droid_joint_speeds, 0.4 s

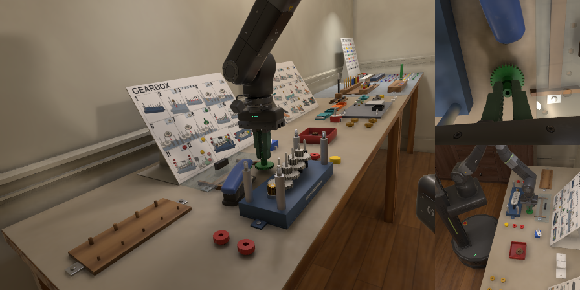R joints 37 49 89 0 43 85, 420 -352 50, 0 0 -100, 84 -54 0, 11. Torso joints 471. Base. Camera 437 336 287, 14 -95 -28, -99 -11 -12

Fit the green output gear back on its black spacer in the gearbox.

[0.01, -0.45, 0.10, 0.00, 0.35, -0.01, 1.00, 0.000, 0.000, 0.000, 0.000]
